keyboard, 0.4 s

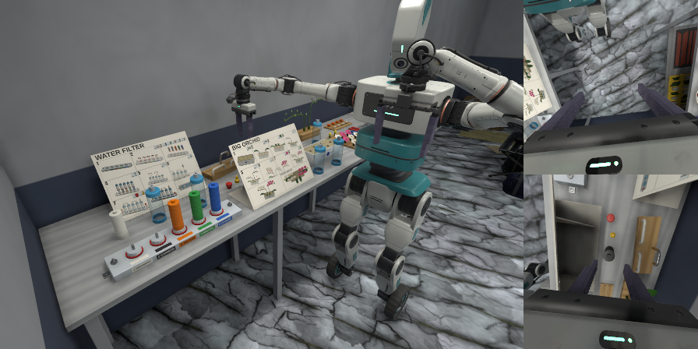R -95 482 1282, 0 100 0, -67 0 74, 62. L 403 330 764, 0 100 0, 67 0 -74, 128. Base. Camera 1516, -1 48 88, 100 2 0

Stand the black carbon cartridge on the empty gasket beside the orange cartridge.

R> d6 f27 w1 B 1 0 0.0
